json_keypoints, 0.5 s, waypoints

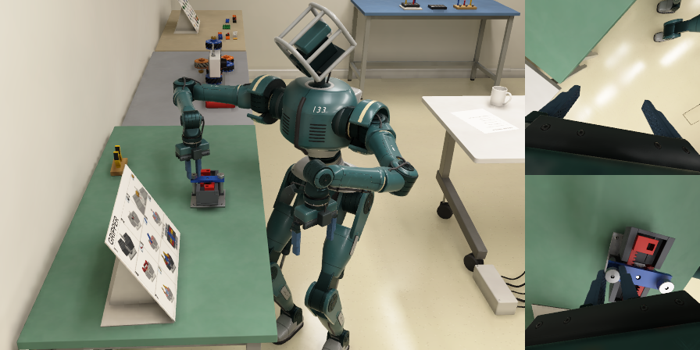R 367 -294 104, 0 0 -100, -92 39 0, 24. L 551 325 173, 0 0 -100, -96 28 0, 110. Base. Camera 1655 977 1046, -71 -53 -46, -60 80 1
{"right": {"points": [366.4, -293.5, 224.0, 386.9, -302.0, 104.0, 346.4, -285.0, 103.9]}, "left": {"points": [550.6, 325.1, 293.1, 488.1, 342.7, 173.1, 613.0, 306.6, 173.2]}, "base": [0.0, 0.0, 0.000]}

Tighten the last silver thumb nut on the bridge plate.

{"right": {"points": [366.2, -293.3, 223.2, 394.6, -284.7, 103.3, 338.1, -301.7, 103.2]}, "left": {"points": [550.5, 324.9, 293.2, 488.0, 342.5, 173.2, 612.9, 306.4, 173.3]}, "base": [0.1, -0.1, 0.000]}
